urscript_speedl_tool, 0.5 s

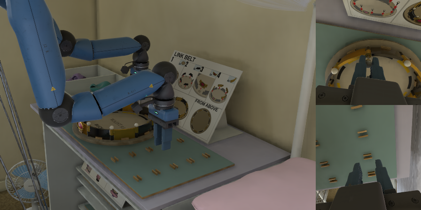R 25 536 1114, 0 100 0, 56 0 -83, 30. L -62 546 1591, 0 100 0, 57 0 -82, 13. Base. Camera 648, 1 34 94, 100 -2 0

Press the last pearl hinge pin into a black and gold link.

speedl(in_tool([0.000, 0.000, 0.000, 0.00, 0.00, 0.00]), a=5) # right
rq_move(174) # right
speedl(in_tool([0.000, 0.000, 0.019, 0.00, 0.00, 0.00]), a=5) # left
rq_move(254) # left
set_base([0.000, 0.000, 0.000])
